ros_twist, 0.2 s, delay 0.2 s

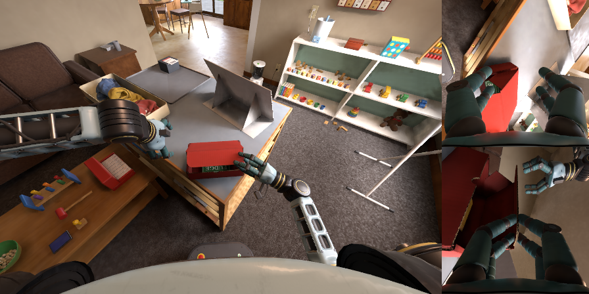R 411 -84 964, 50 85 19, -35 0 94, 0, tips 19 -3 130, 19 9 131, -19 6 131, -19 -7 131. L 453 169 1035, 51 -1 -86, 86 3 51, 74, tips 18 45 131, 19 -45 131, -19 -45 131, -19 45 131. Base. Head -3 53. Camera 127 -3 1417, 60 -3 -80, -5 -100 0

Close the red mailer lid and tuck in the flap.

right_twist: {linear: {x: 0.000, y: -0.004, z: 0.002}, angular: {x: 0.00, y: 0.00, z: 0.00}}
right_gripper: {position: 0.000}
right_thumb: {thumb_x: 0.003, thumb_y: -0.005, thumb_z: 0.005}
right_index: {index_x: 0.000, index_y: 0.000, index_z: 0.000}
right_middle: {middle_x: 0.000, middle_y: 0.003, middle_z: 0.009}
right_ring: {ring_x: 0.000, ring_y: 0.000, ring_z: 0.000}
left_twist: {linear: {x: 0.000, y: 0.000, z: 0.000}, angular: {x: 0.00, y: 0.00, z: 0.00}}
left_gripper: {position: 0.074}
left_thumb: {thumb_x: 0.000, thumb_y: 0.000, thumb_z: 0.000}
left_index: {index_x: 0.000, index_y: 0.000, index_z: 0.000}
left_middle: {middle_x: 0.000, middle_y: 0.000, middle_z: 0.000}
left_ring: {ring_x: 0.000, ring_y: 0.000, ring_z: 0.000}
cmd_vel: {linear: {x: 0.000, y: 0.000}, angular: {z: 0.00}}
head: {pan: 0.00, tilt: 0.00}
